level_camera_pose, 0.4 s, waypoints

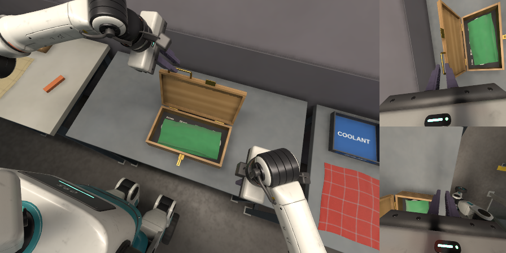R 157 596 49, 0 100 0, -31 0 -95, 16. L -56 446 380, 35 89 30, -29 41 -87, 16. Base. Camera 725, -1 93 36, 100 1 0
R539649262500600500469500405016 L486612345535589530471541413016 B500500500

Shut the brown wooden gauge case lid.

L490620348535588530471541413019
